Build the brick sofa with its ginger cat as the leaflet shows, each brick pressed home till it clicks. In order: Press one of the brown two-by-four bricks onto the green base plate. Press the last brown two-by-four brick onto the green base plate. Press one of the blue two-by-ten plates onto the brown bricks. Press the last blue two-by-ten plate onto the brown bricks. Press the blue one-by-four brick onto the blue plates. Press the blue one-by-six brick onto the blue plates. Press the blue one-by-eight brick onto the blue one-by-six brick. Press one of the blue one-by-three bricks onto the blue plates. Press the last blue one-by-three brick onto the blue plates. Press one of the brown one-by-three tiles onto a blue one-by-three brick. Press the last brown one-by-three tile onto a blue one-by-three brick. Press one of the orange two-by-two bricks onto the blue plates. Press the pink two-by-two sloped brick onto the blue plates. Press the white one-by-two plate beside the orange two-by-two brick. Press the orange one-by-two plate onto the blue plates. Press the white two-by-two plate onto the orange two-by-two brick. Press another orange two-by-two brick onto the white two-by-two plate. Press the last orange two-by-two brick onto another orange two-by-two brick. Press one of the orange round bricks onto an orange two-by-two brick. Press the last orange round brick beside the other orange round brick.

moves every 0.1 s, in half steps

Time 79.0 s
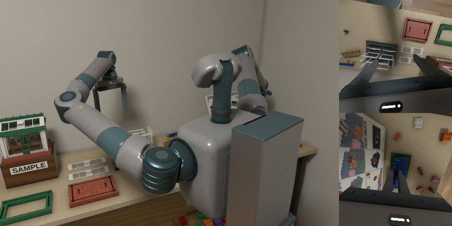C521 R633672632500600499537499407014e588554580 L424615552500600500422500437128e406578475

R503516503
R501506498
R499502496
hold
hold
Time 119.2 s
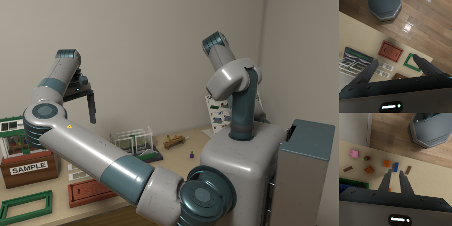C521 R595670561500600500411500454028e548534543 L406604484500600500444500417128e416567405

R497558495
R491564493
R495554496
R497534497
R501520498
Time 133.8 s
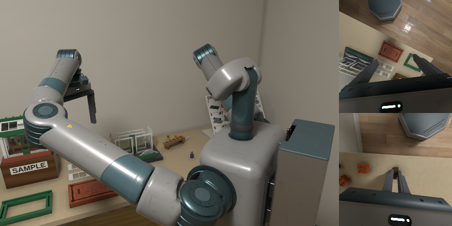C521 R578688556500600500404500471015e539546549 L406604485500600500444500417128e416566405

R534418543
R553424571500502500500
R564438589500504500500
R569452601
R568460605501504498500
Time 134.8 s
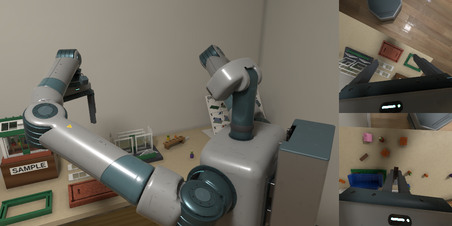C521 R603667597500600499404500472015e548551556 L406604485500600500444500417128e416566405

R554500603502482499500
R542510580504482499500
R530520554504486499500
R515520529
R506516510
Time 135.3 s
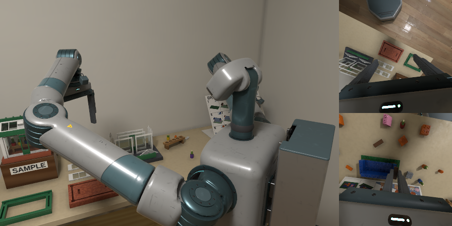C521 R612670614500600500408500462015e558560564 L406604485500600500444500417128e416567405

R500508500
R499504498
hold
hold
hold
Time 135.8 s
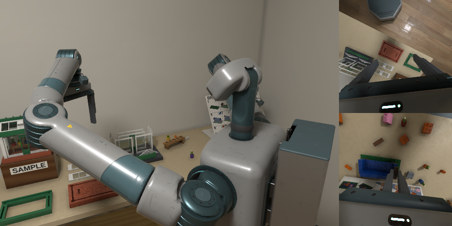C521 R612671615500600500408500462015e558561564 L406604485500600500444500417128e416567405

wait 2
R502498494
R504504495500498500500
R504520495e509510507
R501534496
R501532496
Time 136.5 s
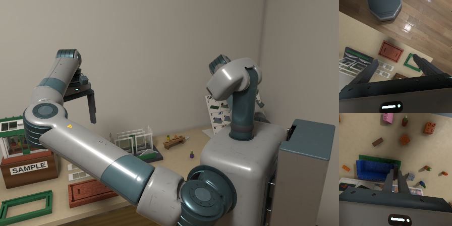C521 R612676614500600500408500461015e559562565 L406604485500600500444500417128e416567405

R501520498
R502508501
R503502503
R503500503
R502502501
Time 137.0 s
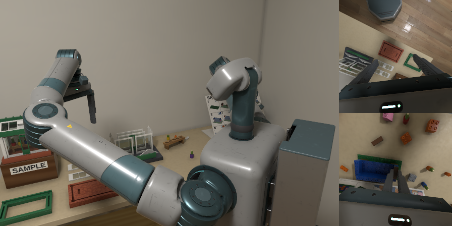C521 R613678615500600500408500461015e560564566 L406604485500600500444500417128e416567405

hold
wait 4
R501498498
R500498500
R498498499
R498500499
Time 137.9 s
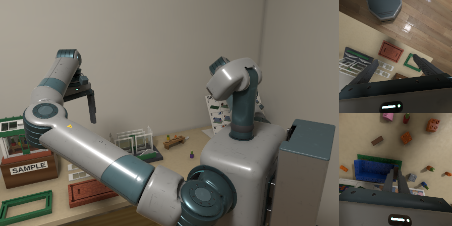C521 R613678615500600500408500461015e560565566 L406604485500600500444500417128e416567405

R498504499
R498508499
R498512499
R498516499
hold
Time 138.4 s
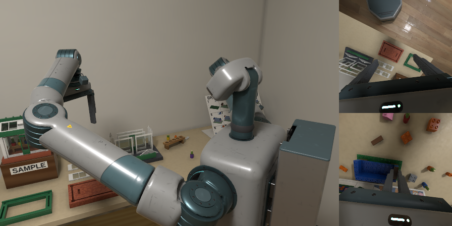C521 R613679615501600500408501461015e560566566 L406604484500600500444500417128e416567405

hold
R499504498
R499498498
hold
hold
hold
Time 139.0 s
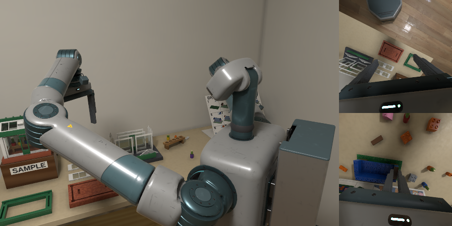C521 R612679616501600500408501461015e560566566 L406604485500600500444500417128e416567405

R501498498499500502514
R501498498500500500509
hold
hold
R501492498
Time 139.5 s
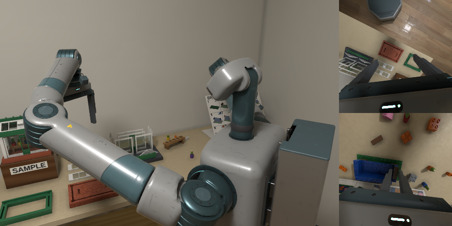C521 R612679616501600500408500461024e560566566 L406604485500600500444500417128e416567405

R501474498
R501454496500502500500
R501440482500514500500e488468484
R503438468499528502500
R504448455502540501500
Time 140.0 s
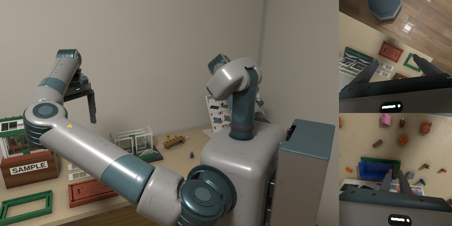C521 R613670613500600500405500468024e558560564 L406604485500600500444500417128e416567405

R505460452500544500500
R503472451500546500500
R502478449500546500500
R501484444500546500500
R497490439498546499500
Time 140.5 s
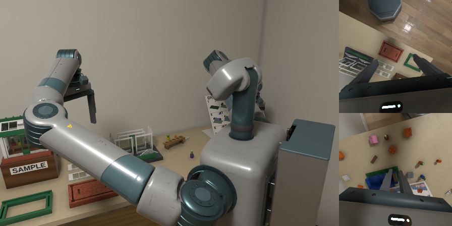C521 R613664603500600501400500503024e552556560 L406604485500600500444500417128e416567405

R496498443498546501500e476496491
R496508449499546502500
R499516458500544500500
R504522464500542500500
R503524474498536499500
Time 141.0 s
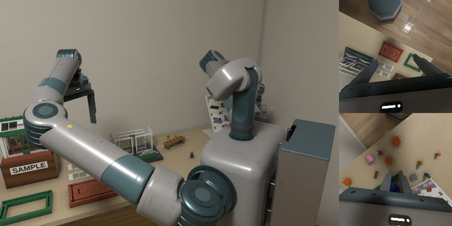C521 R613666592500600500407500538024e547556559 L406604485500600500444500417128e416567405

R502522480500528500500
R501514488
R500506492500506500500
hold
hold
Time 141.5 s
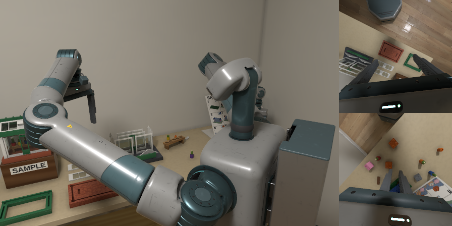C521 R613670590500600500413500549024e546559560 L406604485500600500444500417128e416567405

hold
B498497500
B491487500
B482474500
B474463500
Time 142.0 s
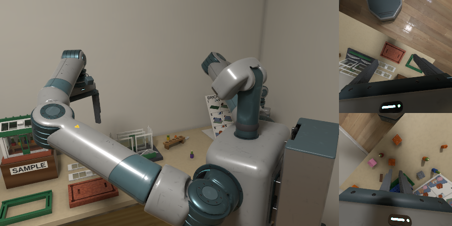C521 R620669592501600500413501549024e553559562 L414605487501600500445501417128e422566407

B470458499
R506502502 B471458499
B476465500
B484477500
B493491500
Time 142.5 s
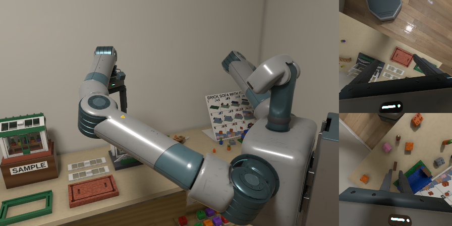C521 R642671601500600499413500549024e575559571 L436604497499600499444499417128e444567416

hold
hold
hold
hold
hold
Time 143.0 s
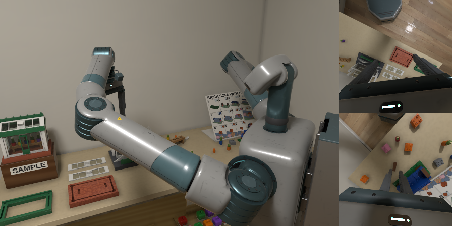C521 R642670601500600500413500549024e575559571 L435604496500600500444500417128e444566416

hold
hold
hold
hold
hold
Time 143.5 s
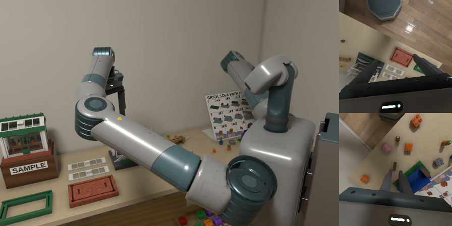C521 R642670601500600500413500549024e575559571 L435604496500600500444500417128e445567416

hold
R513502499500502500512 L501498496
R523508500500504500500
R517534499
R502558499
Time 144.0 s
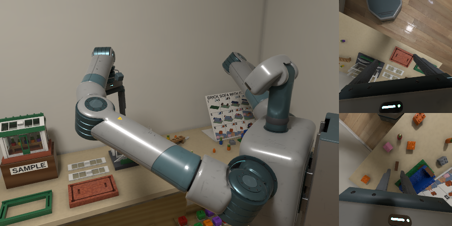C521 R644674601500600499414500551036e578561573 L435604496500600500444500417128e445567416

R493566496
R493556496502498501500
R497538495
R501522496
hold
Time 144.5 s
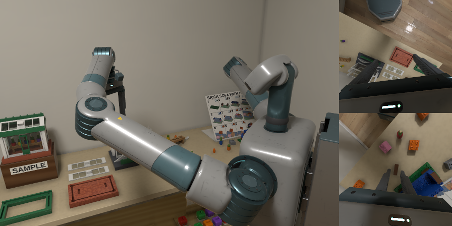C521 R643684601500600500413500550036e580566576 L435604496500600500444500417128e444567416

R501502498
hold
hold
hold
R499510498e503504503
R497524495
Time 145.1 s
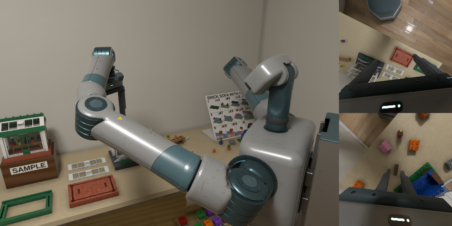C521 R643686601500600500413500550036e580567576 L435604496500600500444500417128e444567416

R497532495
R499530496
R499520498
R499512498
R501504498
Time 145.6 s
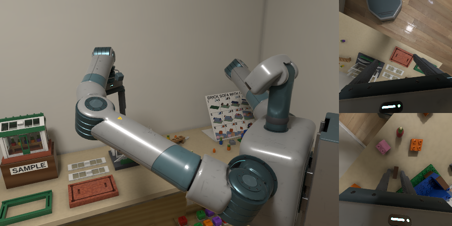C521 R643692600500600500413500550036e582570578 L435604496500600500444500417128e444566416

hold
hold
R501498498500500500464
hold
hold
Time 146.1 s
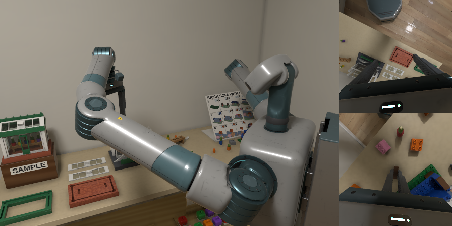C521 R643692600500600500413500550015e582570578 L435604496500600500444500417128e444566416

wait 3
R501480498
R500458500500498500500
R502430513500486500500
R504414528500474500500e491462481
R509408540500464500500
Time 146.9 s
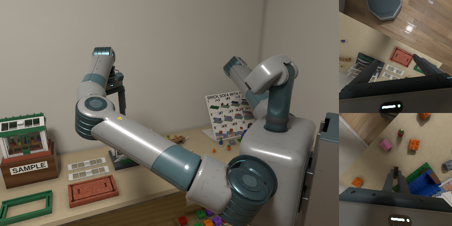C521 R643684602500600500411500546015e580565575 L435604496500600500444500417128e444567416

R510412544500460500500
R512424547500458500500
R512438547500458500500
R512454545500458500500
R514466546500458500500
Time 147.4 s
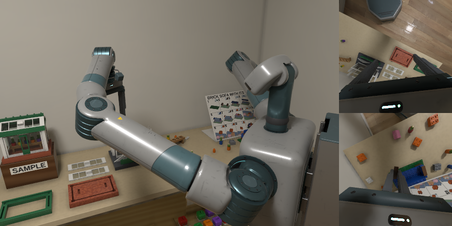C521 R645666614500600499401500512015e582559573 L435604496500600500444500417128e445567416

R510478544502458501500
R508488544502458501500e527500506
R503498540502460501500e527504508
R497508539502460501500e523510508
R494514536502462501500e516516511
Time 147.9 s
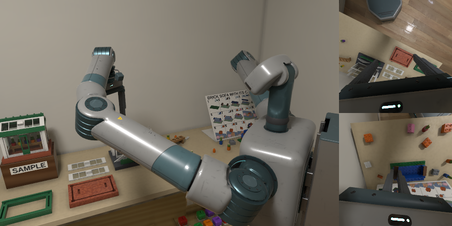C521 R647664624500600500402500480015e589560575 L435604496500600500444500417128e444567416

R494518529500464500500e514518510
R494524521500474500500
R496526513502482501500
R498522506
R500514500
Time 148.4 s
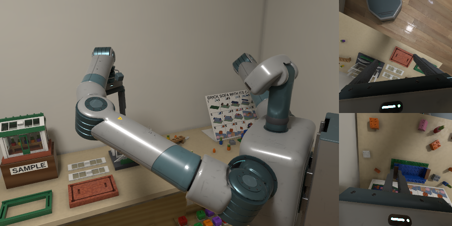C521 R645670629500600500408499461015e591563577 L435604496500600500444500417128e444567416

R501508498
hold
hold
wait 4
R503500497
R507504498
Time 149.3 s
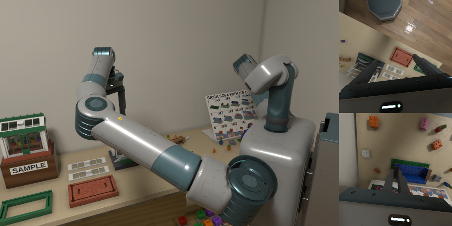C521 R645671629500600500408500461015e592564577 L435604496500600500444500417128e444567416

R507520498
R505534497
R501532496
R499520498
R496508499
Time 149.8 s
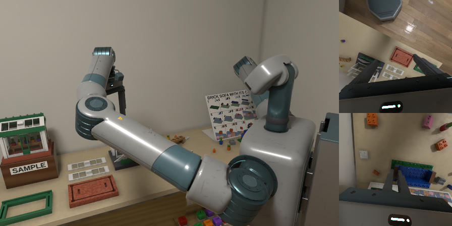C521 R646677629499600500408499461015e593567578 L435604496500600500444500417128e444567416

R494502500
R494502500
hold
hold
hold
hold
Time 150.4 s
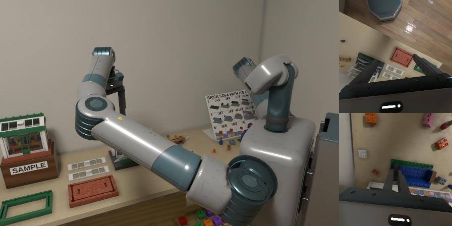C521 R645678630500600500408500461015e592568579 L435604496500600500444500417128e444567416

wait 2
R501504496
R501510496
R501512496
R501514498
R501512498
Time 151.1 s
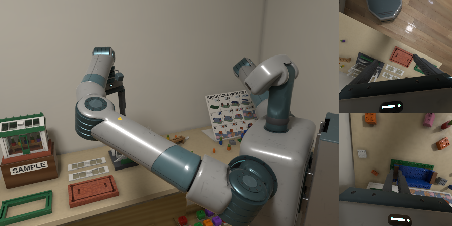C521 R645679630500600500408500461015e592569579 L435604495500600500444500417128e444567416

R501510498500500500500e503506503
R501504498e502502501
R501498496e500498500
Re498500499
hold
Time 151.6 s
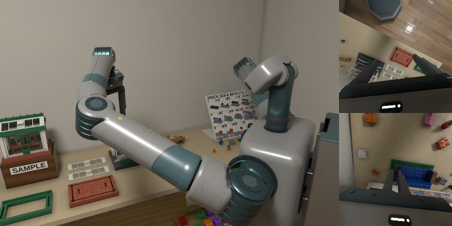C521 R645679630500600500408500461015e593568579 L435604496500600500444500417128e445567416

hold
hold
hold
R501498498500500500515
R501498498500500500509
hold
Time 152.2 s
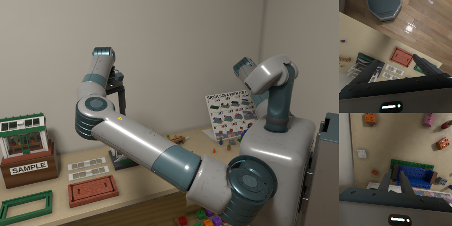C521 R645679630500600500408500461025e593568579 L435604496500600500444500417128e445567416

hold
R501492496
R501478496
R504458495500498500500
R523444484500492500500
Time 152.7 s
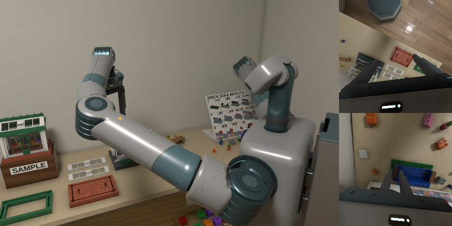C521 R645676630500600500408500461024e592566578 L435604496500600500444500417128e444567416

R551440467500486500500
R575460447500480500500e548460486
R588486431500476500500e563466489
R593512422500476500500e571478491
R593526422500480500528e570492495
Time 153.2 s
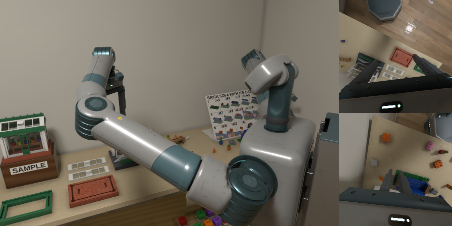C521 R661670619500600500415500447024e603558575 L435604496500600500444500417128e444567416

R594532427e573504498
R596532434e575512500
R593532443498504499500e572522504
R588532454498508499500
R565532469501510498500
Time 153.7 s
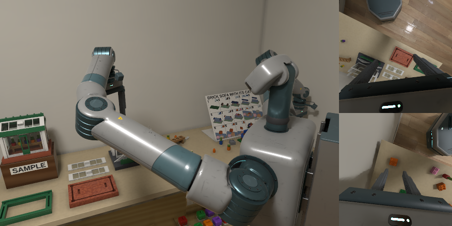C521 R682677605499600499417499445052e621560575 L435604496500600500444500417128e444567416

R543532479
R520526489501504498500
R510518494
R502508499
hold
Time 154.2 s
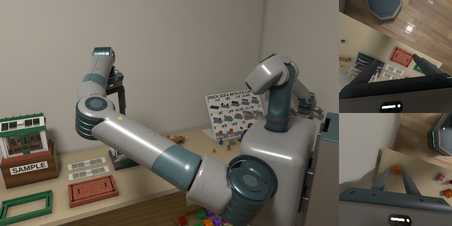C521 R688683603500600500415500448052e625565576 L435604496500600500444500417128e444567416

hold
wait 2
R499498496502504501500
R498498491502508501500
R496502491502510501500
R496506491500510500500
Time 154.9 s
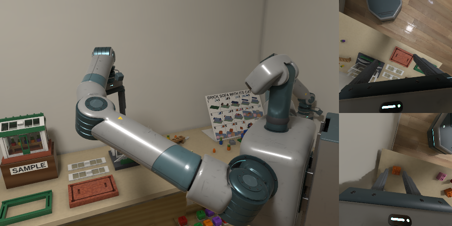C521 R687683602500600500413500451052e625564576 L435604496500600500444500417128e444567416

R498516493
R499522496
R501526496
R501524498
R501518498
